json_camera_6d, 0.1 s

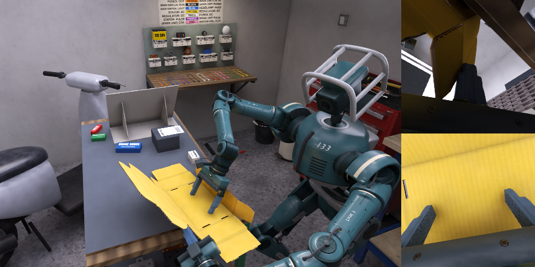R 5 245 1021, -43 89 16, -56 -41 72, 104. L -46 293 867, -45 -56 70, -82 57 -7, 0. Base. Camera 1596, 1 -87 -49
{"right": {"position": [0.005, 0.245, 1.021], "rotation": [-0.703, -0.218, -0.677, -0.565, -0.407, 0.718], "gripper": 0.104}, "left": {"position": [-0.046, 0.293, 0.867], "rotation": [0.358, 0.604, 0.712, -0.818, 0.570, -0.072], "gripper": 0.000}, "base": [0.000, 0.000, 0.000]}

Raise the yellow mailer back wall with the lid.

{"right": {"position": [0.006, 0.256, 1.027], "rotation": [-0.711, -0.203, -0.673, -0.566, -0.404, 0.719], "gripper": 0.104}, "left": {"position": [-0.044, 0.288, 0.868], "rotation": [0.376, 0.596, 0.709, -0.821, 0.569, -0.043], "gripper": 0.000}, "base": [0.000, 0.000, 0.000]}
